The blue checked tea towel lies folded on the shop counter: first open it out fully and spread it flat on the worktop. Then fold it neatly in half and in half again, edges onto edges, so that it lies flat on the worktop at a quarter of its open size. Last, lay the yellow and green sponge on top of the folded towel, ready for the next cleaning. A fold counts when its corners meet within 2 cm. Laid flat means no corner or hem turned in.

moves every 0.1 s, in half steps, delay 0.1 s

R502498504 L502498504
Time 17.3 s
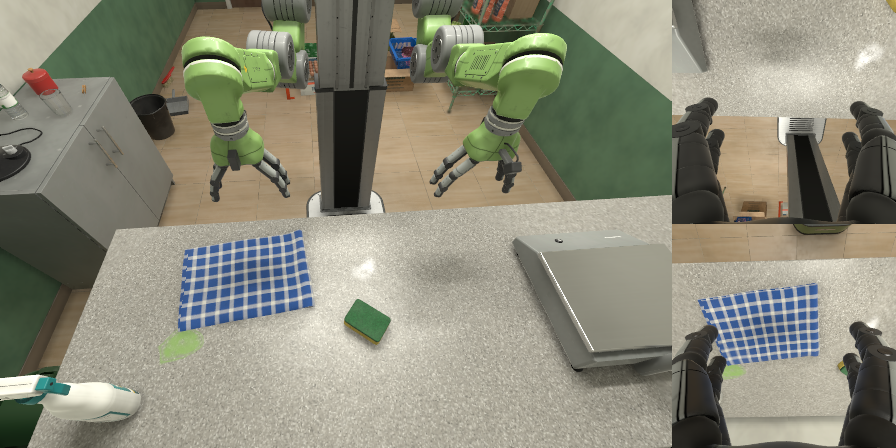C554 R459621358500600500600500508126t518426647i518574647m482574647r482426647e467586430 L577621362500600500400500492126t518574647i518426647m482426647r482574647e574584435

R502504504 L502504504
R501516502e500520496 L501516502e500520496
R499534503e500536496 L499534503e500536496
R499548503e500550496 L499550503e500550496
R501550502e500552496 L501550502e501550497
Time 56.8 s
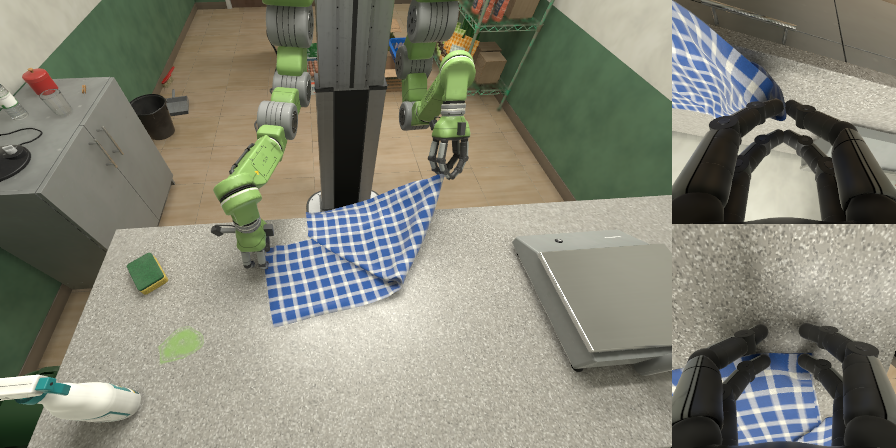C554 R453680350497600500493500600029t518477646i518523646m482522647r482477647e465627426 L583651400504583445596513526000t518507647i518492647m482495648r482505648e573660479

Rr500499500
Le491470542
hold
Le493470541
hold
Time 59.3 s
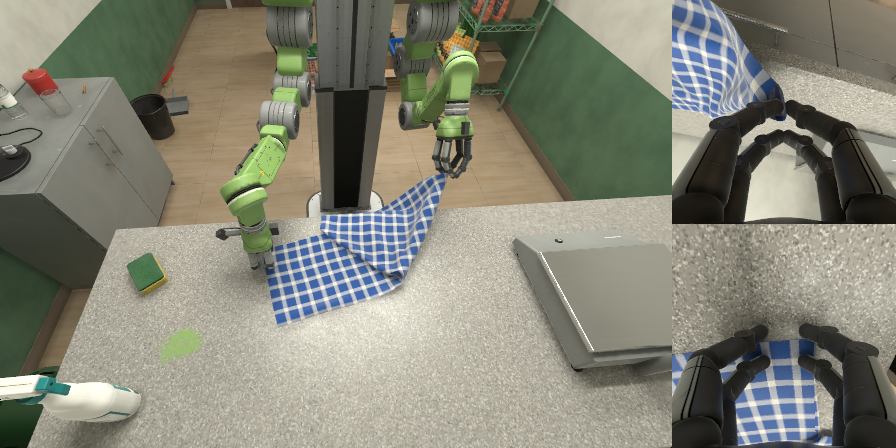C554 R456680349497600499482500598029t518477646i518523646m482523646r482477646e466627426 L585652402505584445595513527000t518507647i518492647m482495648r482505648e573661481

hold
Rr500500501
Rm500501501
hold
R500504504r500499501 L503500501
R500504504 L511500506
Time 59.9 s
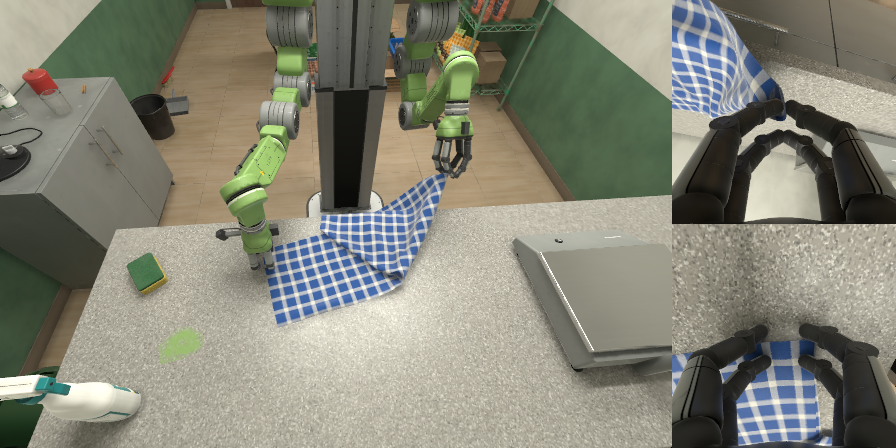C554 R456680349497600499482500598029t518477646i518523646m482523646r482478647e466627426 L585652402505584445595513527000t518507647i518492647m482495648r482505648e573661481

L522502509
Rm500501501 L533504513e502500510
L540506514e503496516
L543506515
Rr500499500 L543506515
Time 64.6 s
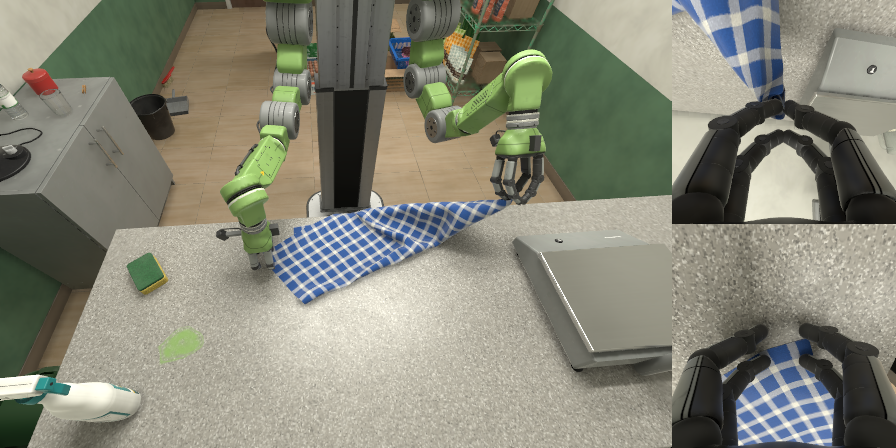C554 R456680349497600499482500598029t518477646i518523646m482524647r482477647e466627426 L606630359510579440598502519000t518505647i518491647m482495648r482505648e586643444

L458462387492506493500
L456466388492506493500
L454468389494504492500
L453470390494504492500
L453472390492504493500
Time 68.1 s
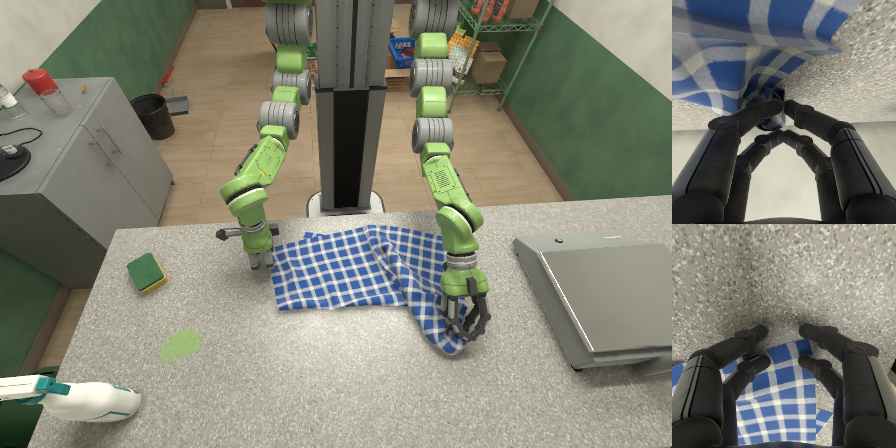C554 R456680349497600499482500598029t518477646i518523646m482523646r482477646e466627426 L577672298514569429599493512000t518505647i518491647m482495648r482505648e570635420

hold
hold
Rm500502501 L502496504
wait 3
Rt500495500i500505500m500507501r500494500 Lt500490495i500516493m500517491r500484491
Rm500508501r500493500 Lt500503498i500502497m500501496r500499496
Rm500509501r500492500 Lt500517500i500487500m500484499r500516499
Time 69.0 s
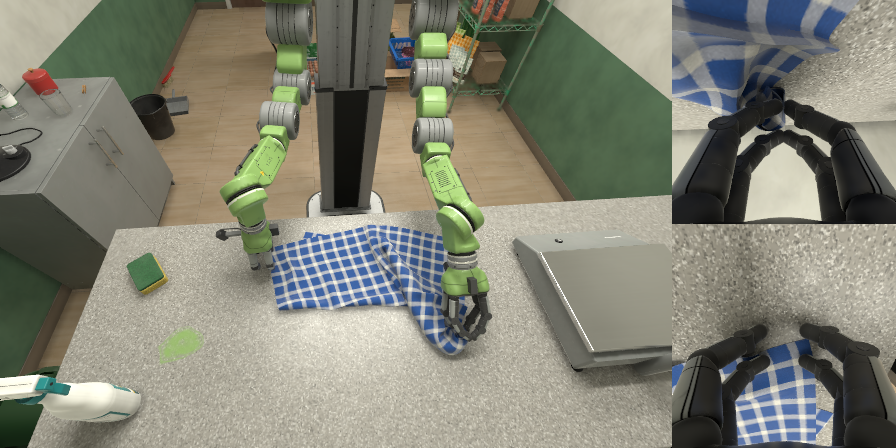C554 R456680349497600499482500598031t518476646i518524646m482523646r482476646e466627426 L578671299513569429599493512000t518505647i518491647m482495648r482505648e570635420

Rm500508500r500494500 Lt500522500i500481500m500478499r500522499
Lt500520501i500480501r500520501
Rm500506500 Lt500509500i500489500
Rm500505501r500498501 Lm500495500
Rr500499501 Lr500502500
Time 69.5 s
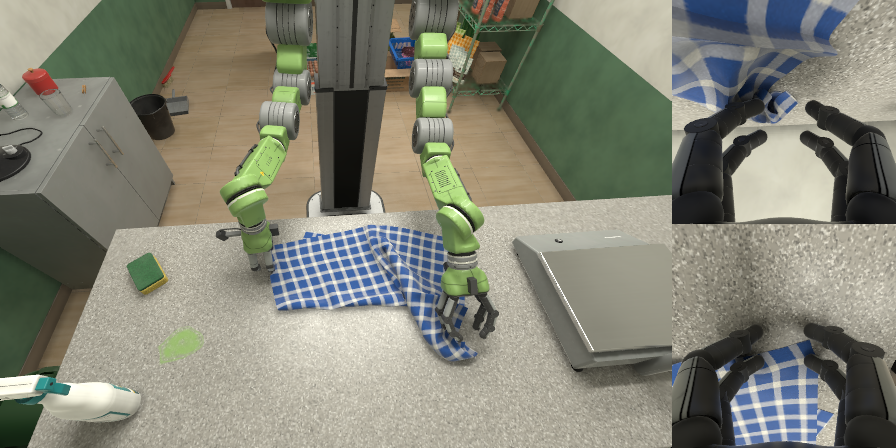C554 R456680349497600499482500598039t518472646i518528646m482530646r482470646e466627426 L578671298513569429599493512040t518528647i518472647m482474646r482527647e570635420

Lm500499500
Rm500503501
R499496503497510499500m500502501 L501482506504502500500
R500488504496530497500r500500501 L503452512511506499500
R503478505494550496500m500501501 L507426530517508499500
R504470505490564494500m500498500r500502500 L515422559524510500500
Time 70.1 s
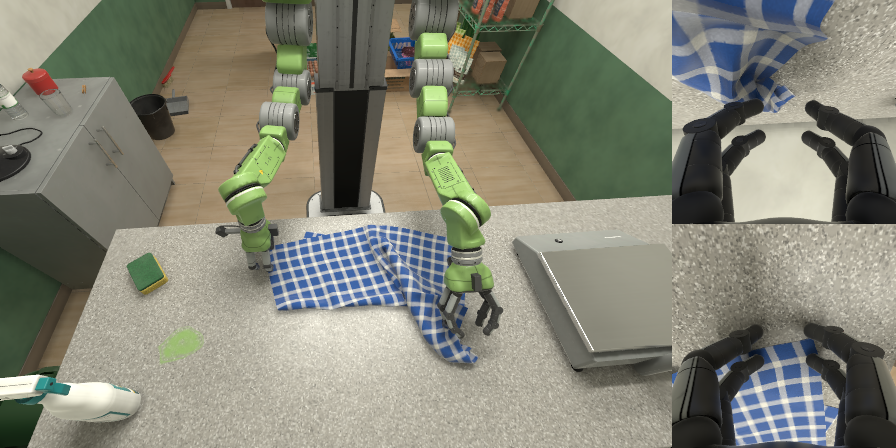C554 R456679349498600498491501600039t518472646i518528646m482532647r482470647e466628427 L578667299512572431599492510040t518528647i518472646m482472646r482528647e571633419

R508468507489570492500m500496499 L524434588529510500500
R511468508491574491500 L530454605529512500500
R513472509492574488500 L530480612529512502500
R518474509491574486500m500499500 L530500612529512502500
R521480512493574486500 L530514612529514502500
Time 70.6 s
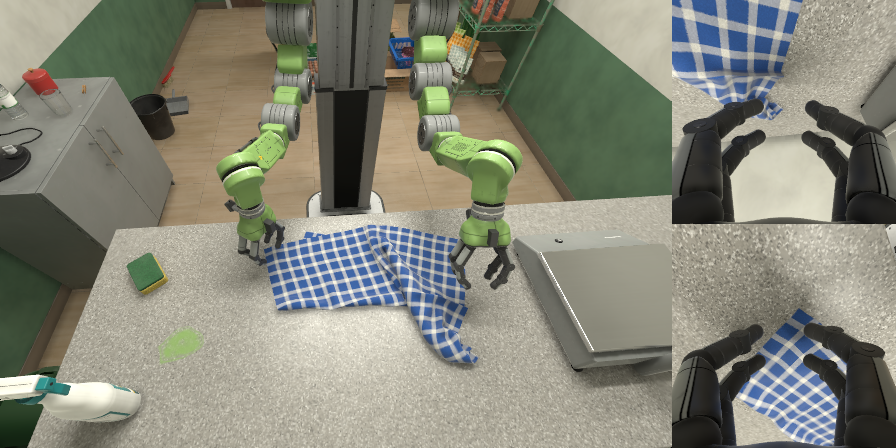C554 R458671350503599489557508582039t518472646i518528646m482529646r482471647e466631430 L584654324506586450600492497040t518528647i518472646m482472646r482528647e575635423

R524488513495574485500 L529524613530514503500
R521498512495566485500 L528538611530514503500
R513508509496552486500 L527552604530514503500
R504508505498534492500 L522558585528512502500
R502506504500516496500 L515558555523510502500
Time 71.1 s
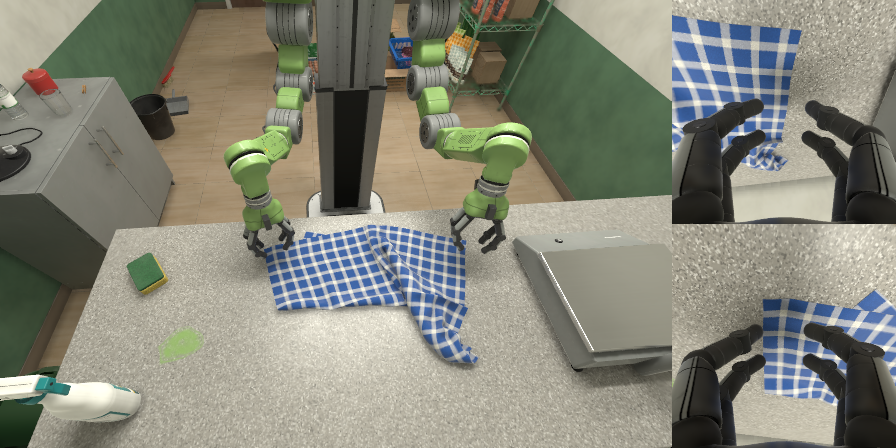C554 R463670352507598482592501538039t518472646i518528646m482528646r482471647e467638435 L590663352498596471598497483040t518528647i518472646m482472646r482528647e580642434

L509546529516506501500
L504524514
L501506506503502501500
hold
hold
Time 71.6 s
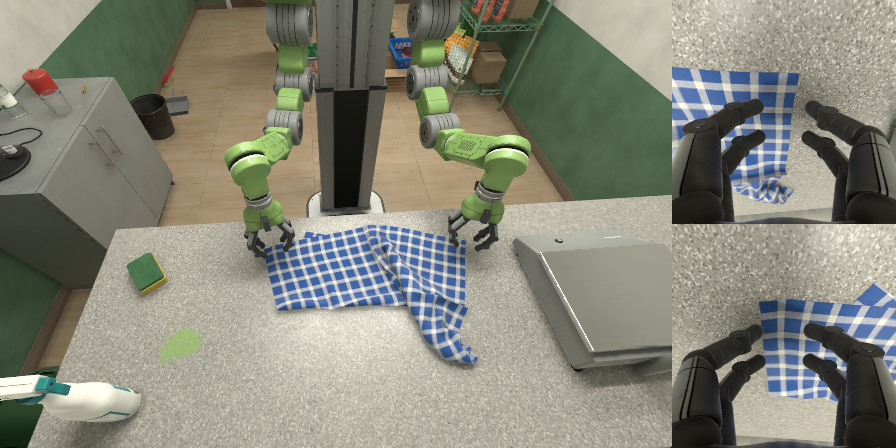C554 R463671352507598482594500535039t518472646i518528646m482528646r482471647e467639435 L592671357496598480598500478040t518528647i518472646m482472646r482528647e581644438

hold
R500516504500506500500 L487518515500502500500
R501534506500512500500 L476538524500504500500
R501540506500510500500 L480542523
R502530504 L492530511
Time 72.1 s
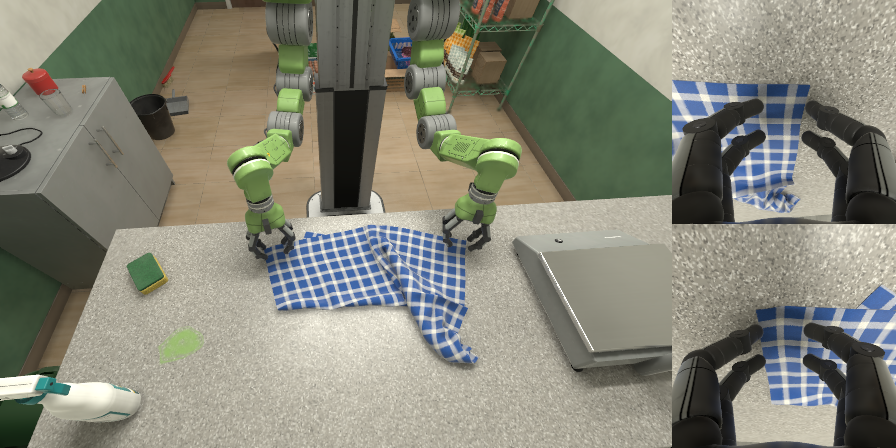C554 R463675353506598481596500530039t518472646i518528646m482528646r482471647e467642436 L589676360495598481597500476040t518528647i518472646m482472646r482528647e580647440

R502520504 L499520503
R501512502 L501514502
R501506502 L501506502
hold
Li500500501
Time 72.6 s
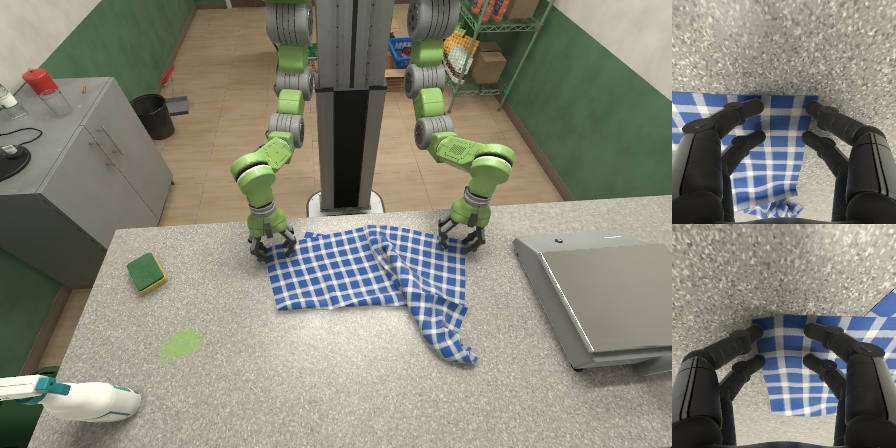C554 R463679353506598481596500529039t518472646i518528646m482528646r482471647e468644437 L588679361495598480597500476040t518528647i518472646m482472646r482528647e579650442

hold
Rt500502500i500498500m500497500r500504499 Lt500497500i500501501m500502500r500497500
Rt500504500i500496500m500495500r500506499 Lt500495500i500504501m500505500r500495500
Lt500495500
Rt500504500i500496500m500495500r500505500 Lt500495500i500504500m500505500r500495500
Rt500504500i500496500m500495500r500504500 Lt500495500i500505500m500505500r500495500
Ri500496500m500495500r500504500 Lt500495500i500505500m500505500r500495500
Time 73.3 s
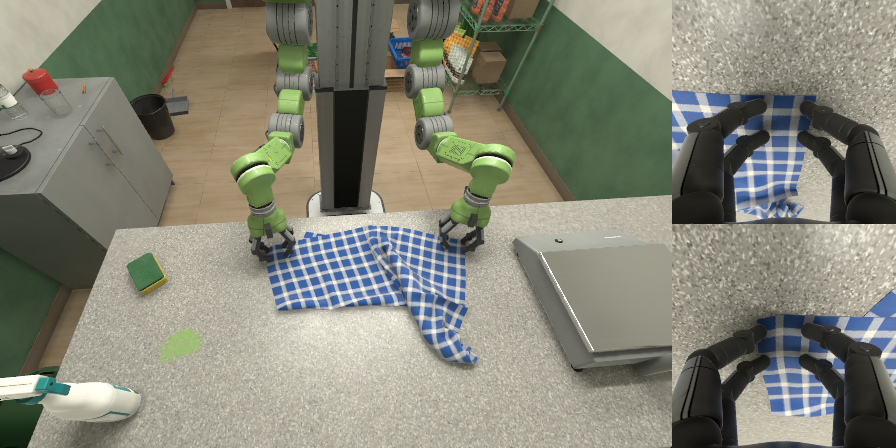C554 R463679353506598481596500529032t518477646i518525646m482523646r482478646e468644437 L588679361495598481597500476030t518522647i518475646m482478646r482522647e579650442

Rt500504500i500496500m500495500r500504500 Lt500495500m500505500r500495500
Ri500496500m500495500r500504500 Lt500495500i500504500m500505500r500495500
Rt500504500i500496500m500495500r500504500 Lt500495500i500504501m500505500r500495500
Ri500496500m500495500r500504500 Lt500495500m500505500r500495500
Rt500503500i500496500m500495500r500504500 Lt500495500i500504501m500505500r500495500
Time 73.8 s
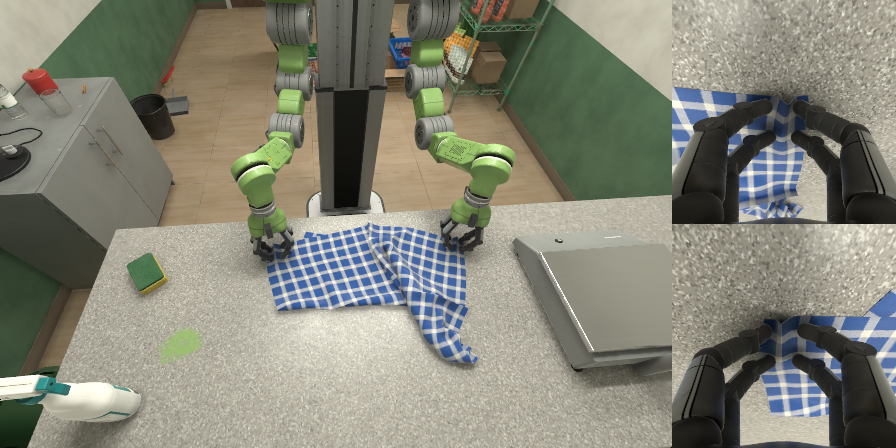C554 R463679353506598481596500529022t518482646i518521646m482516647r482483646e468644437 L588679361495598480597500476017t518515647i518481646m482485646r482515647e579650442

Rt500503500i500496500m500495500r500504500 Lt500495500i500504500m500505500r500495500
Rt500503501i500496500m500495500r500504500 Lt500495500i500505500m500505500r500495500
Rt500503501i500496500m500495500r500504500 Lt500495500i500504500m500505500r500495500
Rt500504500i500496500m500495500r500504500 Lt500495500i500504500m500505500r500495500
Rt500505500i500496500m500495500r500504500 Lt500495500i500504501m500505500r500495500
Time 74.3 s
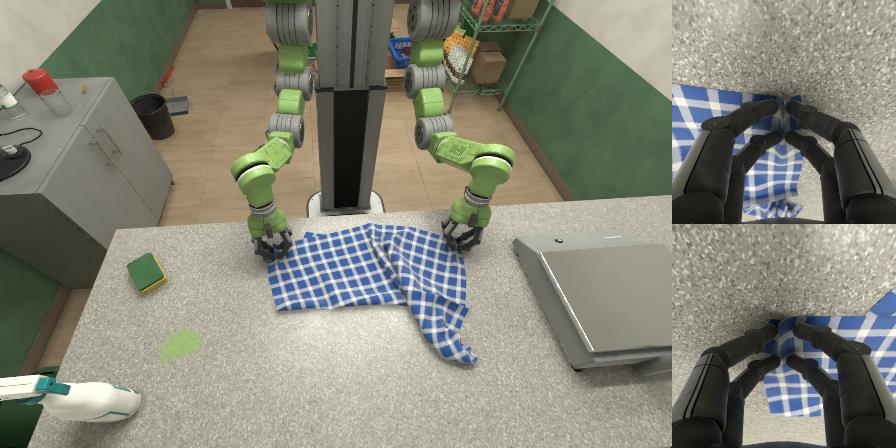C554 R463679353506598481596500529013t518487646i518516646m482509647r482489646e468644437 L588679361495598480597500476004t518508647i518487646m482492647r482508647e579650442

Ri500495500m500495500r500504500 Lt501495500i500504501m500505500r500494500
Rt500504500m500495500r500504500 Lt501494499i500505500m500506499r500493499
Rt500504500i500495500m500494499r500505500 Li500506500m500508499r500493499
Rt500504500i500495500m500495499r500506499 Li500506498m500508497r500492497
Rt500504500i500495500r500507499 Lt500490495i500512495m500514493r500486493
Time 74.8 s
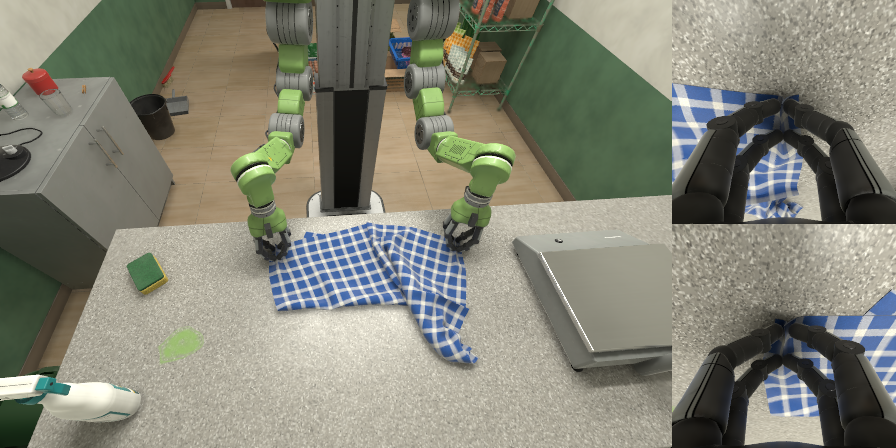C554 R463679353506598481596500529003t518493646i518512647m482504648r482491648e468644437 L588679361495598480597500476001t518506648i518489648m482493649r482507649e579650442

Rt500505500i500494500r500507499 Lt500485493i500519491m500521489r500479489
Rt500505500r500508499 Lt500484492i500520490m500522488r500478488
Rt500502499i500497499m500495498r500505498 Li500519491
Rt500507496i500489495m500487494r500512494 Lm500519490r500481490
Rt500512494i500482492m500481491r500518491
Rt500514493i500479490m500478488r500522488
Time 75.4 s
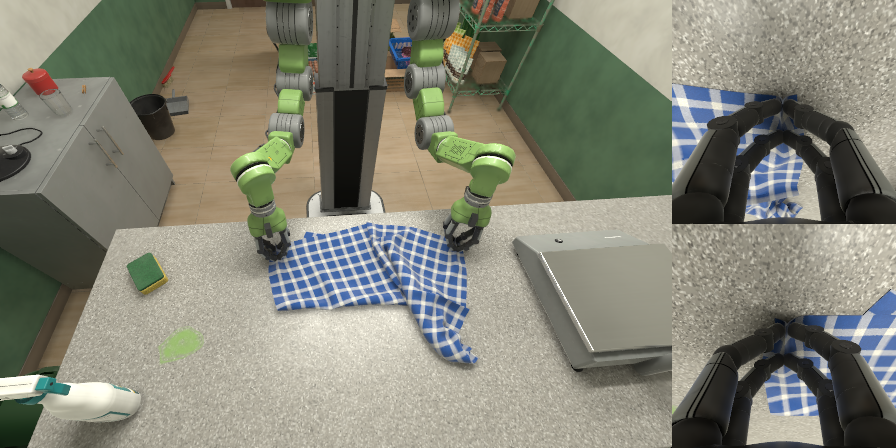C554 R463679353506598481596500529001t518494647i518511648m482505648r482494648e468644437 L588679361496598480597500476000t518506648i518490647m482495647r482504647e579650442

Rr500521489
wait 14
R499474494494502501500 L498476496496498500500
R500440487487504501500 L499442487490494498500
R501404479483504501500 L501404479483492497500t500486493i500517492m500517491r500483491
R501388478481506502500t500510495i500484493m500483492r500516492 L505388478480492496500t500490495i500512495m500512494r500488494
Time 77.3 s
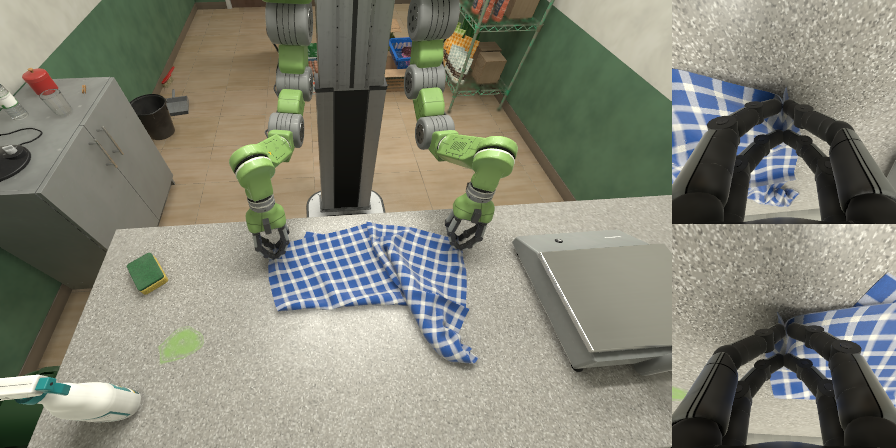C554 R464672351505597476596502527000t518495647i518511647m482504648r482494648e468643436 L588672358497597476598498479000t518505648i518490647m482494648r482505648e579648441

R500380476479506503500t500507497i500488496m500488495r500512495 L505378478480490496500t500491496i500510496m500511495r500489495
R501380475479506503500 L505380478480490496500
R501380473480506500500 L507382477480490496500
R501382473480506500500 L509380476480492496500
R499382474478506501500 L507380477480492496500
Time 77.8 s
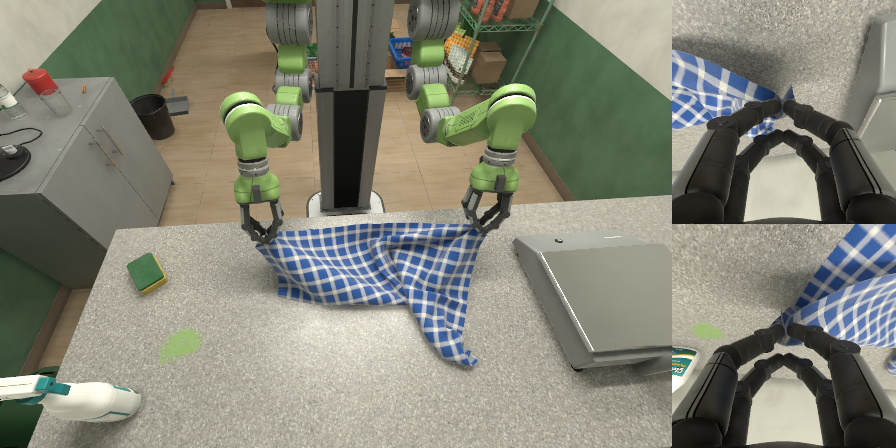C554 R464644344502592460597507522000t518495647i518511648m482505648r482494648e468632430 L590644352503592461599492487000t518505648i518489647m482494648r482505648e579637434

R500380476478506501500 L508380479479492497500
R500382476480506500500 L509382481479490497500
R501382478479506499500 L509382481479490497500
R500380476478506499500 L509380481478492499500
R500382476478506499500 L509382481478492499500
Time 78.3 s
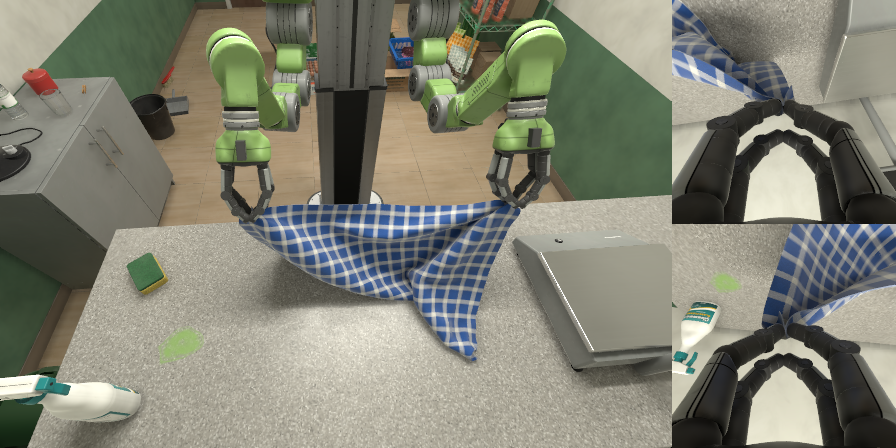C554 R464610335499582443598511514000t518495647i518511648m482505648r482494648e468618422 L592610344510582444599487498000t518505648i518489647m482494648r482505648e580621427

R500382476478504501500 L510380480479492499500
R500382476478504501500 L510380480479492497500
R498380477478506499500 L511380481477492498500
R498382477478506499500t500509496i500487494m500485493r500514493 L509382482478494499500t500490496i500512495m500513494r500487494
R499382478478504499500t500510495i500485493m500484492r500516492 L509382482478494499500t500489495i500514494m500515493r500486493
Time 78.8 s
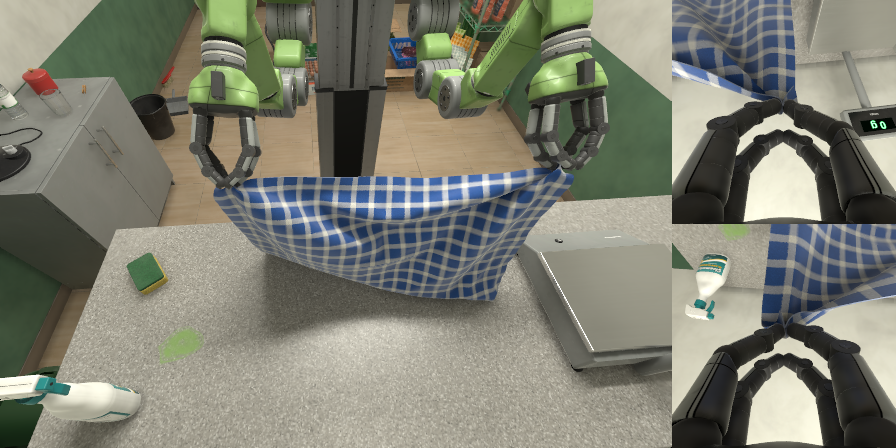C554 R463582328496572430599512508000t518495647i518511648m482505648r482494648e468601415 L595582338515571432599486507000t518505648i518489647m482494648r482505648e581604419

R499384478478504499500t500511495i500483493m500482491r500518492 L509384482478494499500t500488494i500516493m500516492r500484492
R499402483481504498500t500512494i500482492m500480490r500519491 L507404486480494500500t501487493i500517492m500518491r500482491
R499426487486502498500t500514494i500480491m500479489r500521490 L505426491485496501500t501486493i500519491m500519490r500481490
R499460494491500500500t500514493m500478488r500521489 L503460496491498500500t500485493i500520491m500520490r500480490
Rt500511495i500484493m500483492r500517492 L503484501t500489495i500515494m500515493r500485493
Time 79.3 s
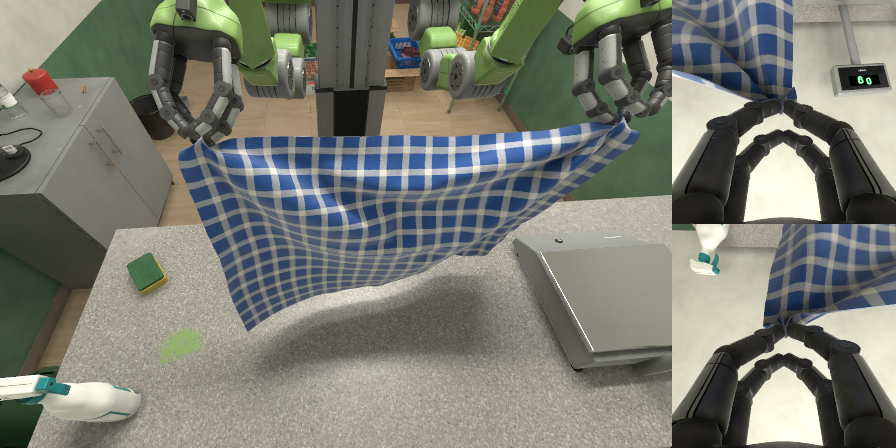C554 R463554322495559420599512502000t518495647i518511648m482504648r482494648e468585409 L597554333518559421598488514000t518505648i518489647m482494648r482505648e581588414

Rt500507497i500489496m500487495r500512495 Lt500492496i500511496m500511495r500489495
hold
Rm500487494
hold
R501498506 L499500507
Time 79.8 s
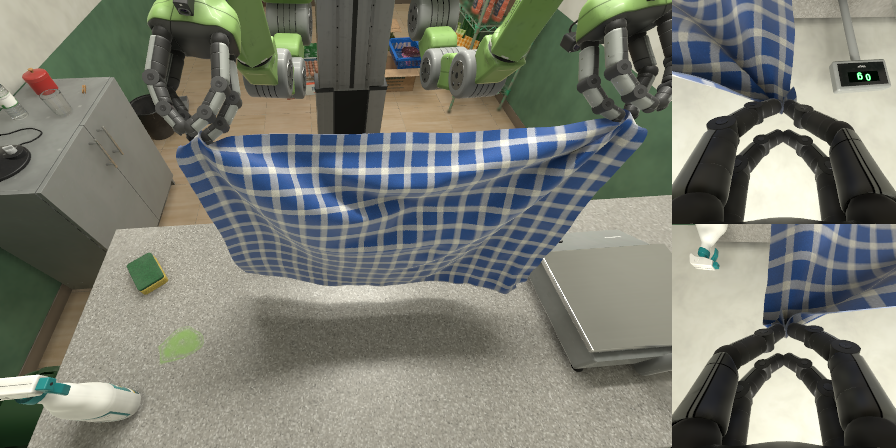C554 R463554322495558419599512502000t518495647i518511648m482505649r482494649e468585409 L597554333519558421598488514000t518505648i518489647m482494648r482505648e581587414

Rr500513494
R501498506
hold
hold
hold
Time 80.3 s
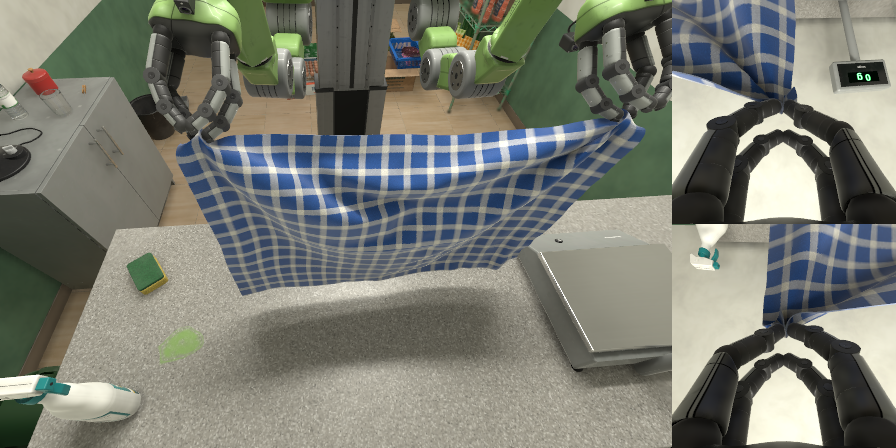C554 R463554322495558419599512502000t518495647i518511648m482505649r482494649e468585409 L597554333519558421598488514000t518505648i518489647m482494648r482505648e581588414

hold
hold
hold
hold
hold
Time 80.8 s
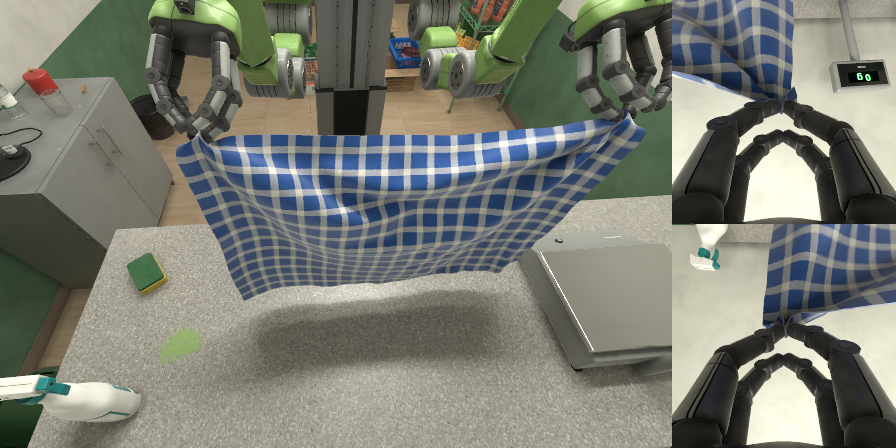C554 R463554322495558419599512502000t518495647i518511648m482505649r482494649e468585409 L597554333519558421598488514000t518505648i518489647m482494648r482505648e581588414

hold
hold
R499500494498502501500 L500500496499500498500
R503508445494504505500 L504508447493498494500
R509518392487504510500 L507518393488496488500
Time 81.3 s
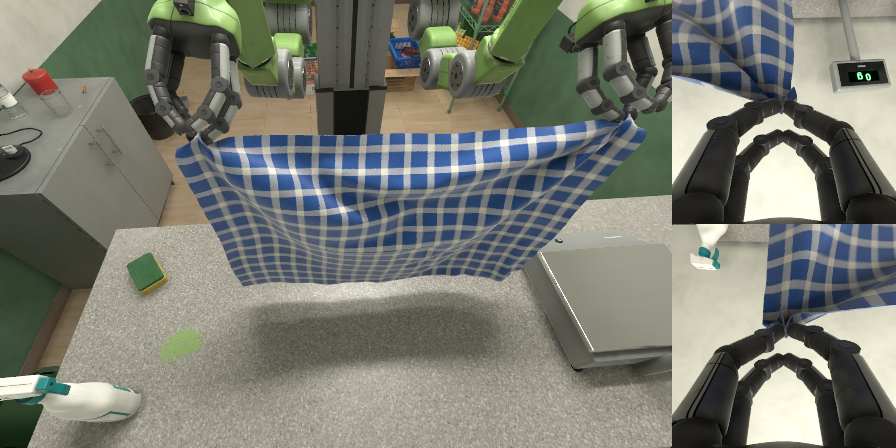C554 R463554320494557418599513501000t518495647i518511648m482505649r482494649e468585409 L597554332519558421598487515000t518505648i518489647m482494648r482505648e581588414

R514526361482504509500t500508496i500487495m500486493r500514494 L510526361483496488500t500491496m500512495
R513528354480502505500t500510496i500486494m500485493r500515493 L509526354481498491500t500489496i500513495m500514494r500486494
R512524362479500503500t500511495i500484493m500483491r500517492 L510522361480500496500t501488495i500515494m500516493r500485493
R511520378481500502500t500512494i500482492m500481490r500520490 L508520377482500495500t501487493i500517492m500518491r500482491
R509548425t500513493i500480491m500479489r500521489e505478491 L504548423t500486493i500519491m500520490r500481490
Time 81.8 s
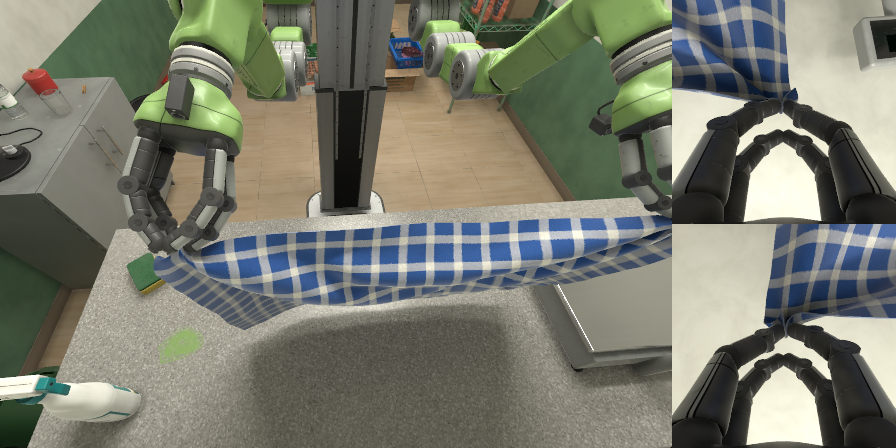C554 R466561284489546412598518497000t518495647i518511648m482504648r482494648e472581401 L601561295525546415597482519000t518505648i518489647m482494648r482505648e579584408

R504586476497498499500t500514493i500479490m500479488r500522488 L500586476496502502500i500520490r500480489
R500616509508498498500 L500614509506502504500i500520491
R498616523514500498500t500511495i500484493m500483491r500517492 L499614522513500505500t500489494i500516493m500516492r500484492
R496612544521500497500t500509496i500486494m500485493r500515493 L496612544520500504500t500490496i500513495m500513494r500487494
R494604567525500497500t500510495i500484493m500483492r500517492 L497604568525500506500t500489495i500515494m500515493r500485493
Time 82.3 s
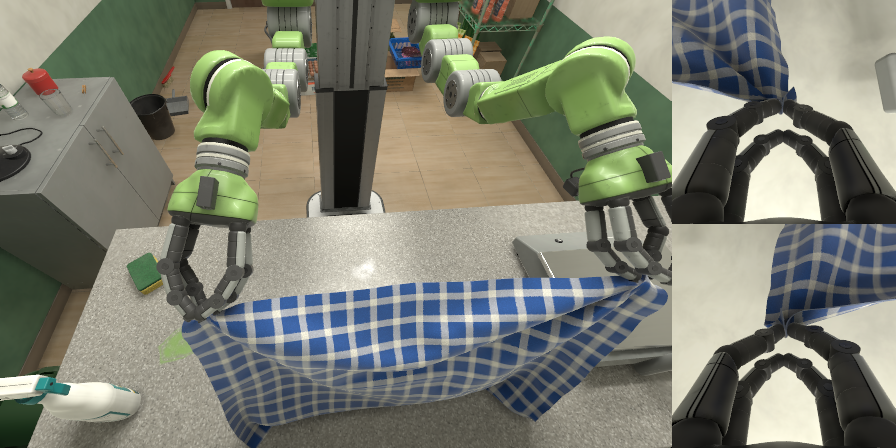C554 R467585280490550414599517499000t518495647i518511648m482504648r482494648e473591400 L601585291524550417597483518000t518505648i518489647m482494648r482505648e579595407

R490602595528500498500t500512494i500482492m500482491r500518491 L496602595528500509500t500488494i500517493m500517492r500483492e502584528
R491604617531500496500t500513494i500481491m500480489r500520490 L495604615531500510500t500486493i500518491m500519490r500482490
R491608626533500495500t500514493i500479490m500478488r500522489 L493610625533500509500i500520491m500520490r500480490
R490610624536500496500 L493610625535500508500t500485493
R491608617536502496500 L494608618535498508500
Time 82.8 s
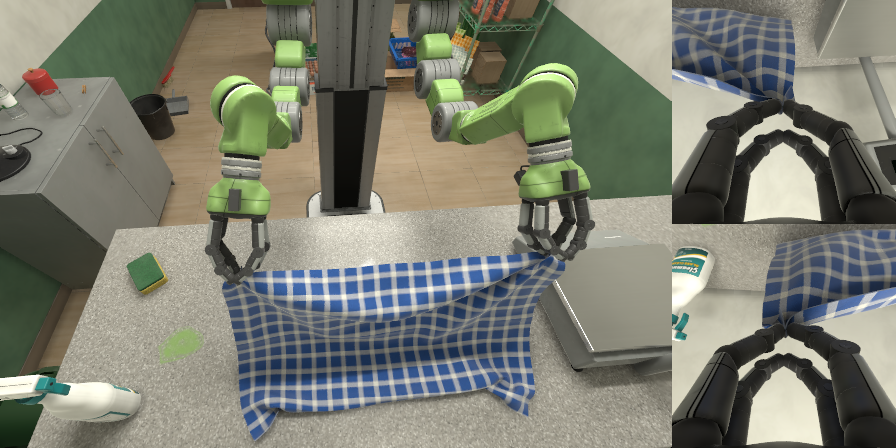C554 R464611304492568428599514502000t518495647i518511648m482504648r482494648e471616409 L599611315520569430598486514000t518505648i518489647m482494648r482505648e580620416

R490608615536502496500 L492608614533498509500
R491604613533500495500 L493604612533500509500
R492600610533500495500 L494600609533500509500
R491598608531500494500 L494598609531500510500
R490596606531500494500 L495596606529500511500
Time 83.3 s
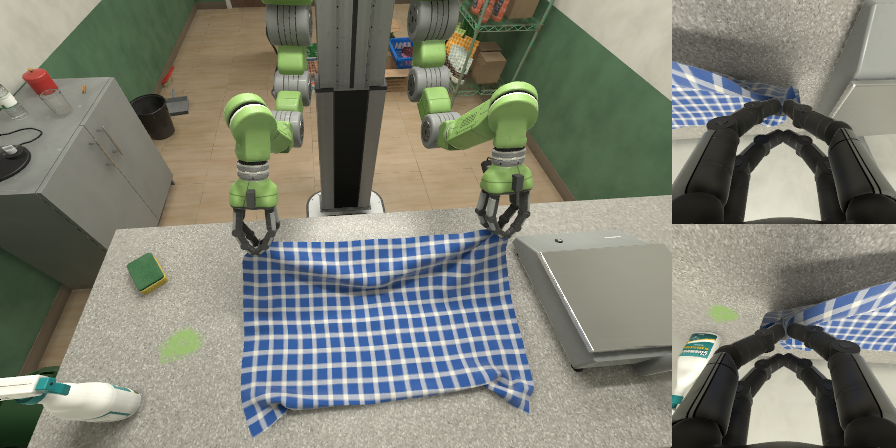C554 R462638333494586450599510506000t518495647i518511648m482504648r482494648e469633425 L596639345514586451599490511000t518504648i518489647m482494648r482505648e580638431

R490592602530498493500 L494592600527500511500
R491588595530498493500 L494590596527500511500
R492586590528500494500 L496586590527502511500
R494580585527500496500 L495578584526502508500
R494570576523500498500 L496570575523500507500
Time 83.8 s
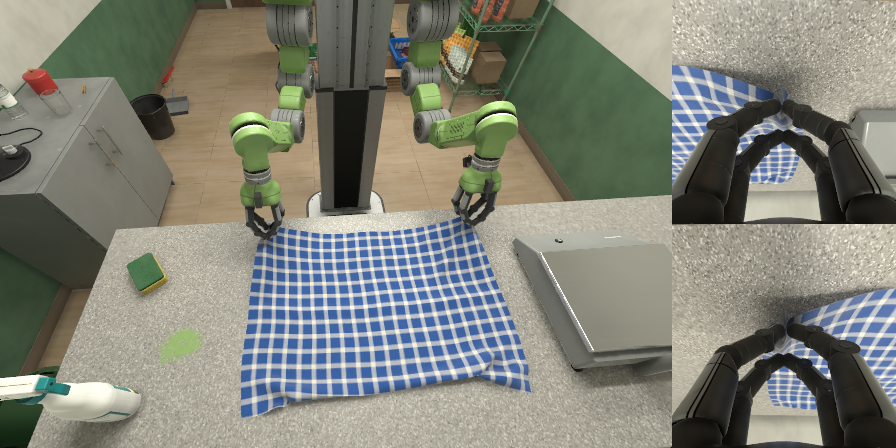C554 R460664362500596473600502508000t518495647i518511648m482504648r482494648e468644442 L594665373504596474600498508000t518504648i518489647m482494648r482505648e579649449

R493560565519500498500 L498562565520500504500t500487493i500518492m500518491r500482491
R497548541513500499500t500511495i500484493m500483492r500517492e502500532 L498548543512500503500t500488494i500516493m500516492r500484492
R500536518t500507497i500489496m500488495r500512495 L500536518t500492496i500511496m500511495r500489495
R500524504m500488494 L499524503
R500518500m500487494 L500518500
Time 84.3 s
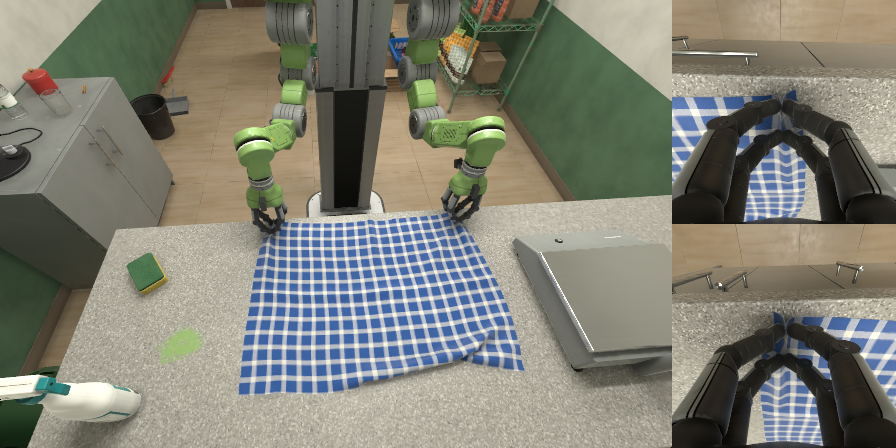C554 R459678373501599485600500508000t518495648i518511648m482505649r482494648e468647452 L593678384501599484600500508000t518505648i518489647m482494648r482505648e578653459

R500510500t500508496i500488495r500513494 L500508500
Li500512496m500512495
Rt500509496i500487494m500486493r500514493 Lt500490495i500513494m500514493r500486493
Rt501510495i500485493m500484492r500516492 Lt500489495i500515494m500516493r500485493
Rt501511495i500483493m500482491r500517491 Lt500488494i500517493m500517492r500483492
Rt500511495r500518491 Lt500487494m500518491r500482491
Rt500505497i500489495m500489494r500511494 Lt500494496i500511495m500511494r500489494
Rt500491499i500503498m500507498r500494498 Lt500509499i500497498m500494498r500507498
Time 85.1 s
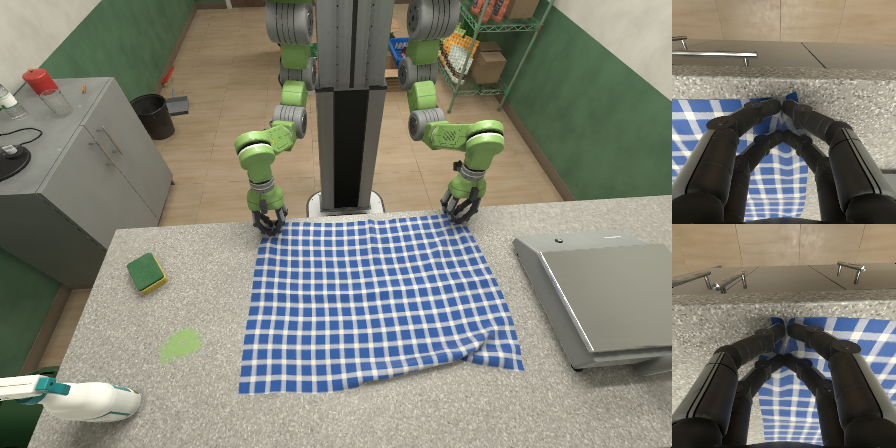C554 R459679373501599485600500508000t518495647i518511647m482505648r482494648e468648452 L593679384501599485600500508000t518505648i518489647m482494648r482505648e578655459

Rt500479499i500516499m500521498r500480498 Lt500522499i500484499m500480499r500521499
Rt500477500i500519500m500524499r500478499 Lt500524499i500481500m500478499r500523499
Rt500478500i500517501m500519500 Lt500522499i500483501
Rt501485500i500512500 L499500503t500512499i500488501m500491500
Rt501490500i500508500 Lt500502500i500491500r500504500
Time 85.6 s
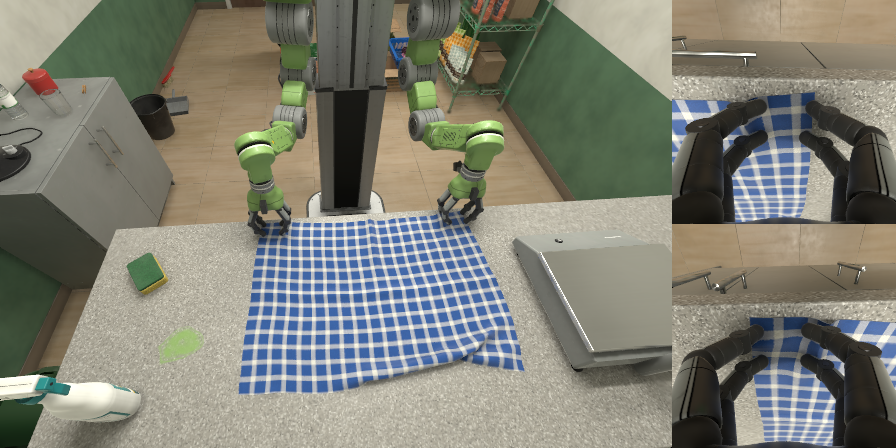C554 R459679373501599485600500508040t518470646i518526646m482527647r482473646e468648453 L593680384501599485600500508041t518531646i518474646m482474646r482526646e578655459

Ri500504500m500499500r500501500 Lt500497501i500493501
R496500502t500506499i500492499m500492498r500508498 L504500503
R494500501t500513498i500484497m500486496r500514496 L508500503m500499500
R489498501t500515498i500480495m500483495r500517495 L510500502i500498501
R489498501i500486497m500488497r500512497 L512502501i500500501
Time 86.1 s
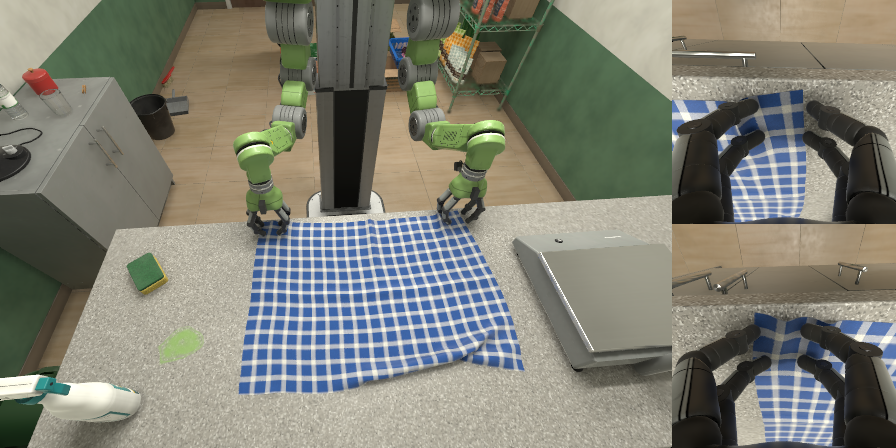C554 R458680373501599485600500508032t519473645i518521645m482519644r482481644e468648453 L594679384501599485600500508047t518529647i518466646m482471646r482529646e578655459

R489498501t500497502i500510503m500511503r500489503e499502498 L512502503i500502501e504492503
R489498501t500493502i500516504m500517504r500484504 L513502505i500504500
R491498500 L512502503i500505500
R491500500 L512502503i500505500
R489500501t499497501i500504501r500497501 L512502503i500505500
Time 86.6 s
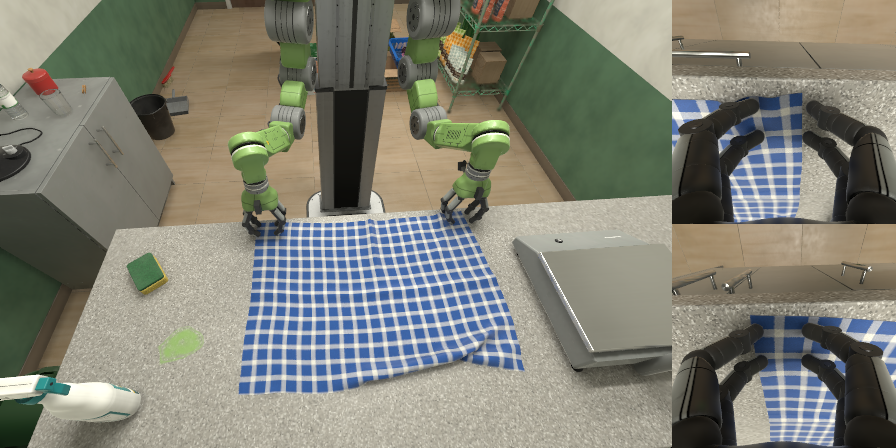C554 R455680373501599485600500508038t519473646i518527646m482528646r482473646e467648452 L597679384501599485600501508045t518529647i518468647m482471646r482529646e579654460

R489500501 L512502503i500505500
R489500501 L512502503
R490500502t500498501 L512502503
R490500502i500501500 L512502503
R489500501 L512500501
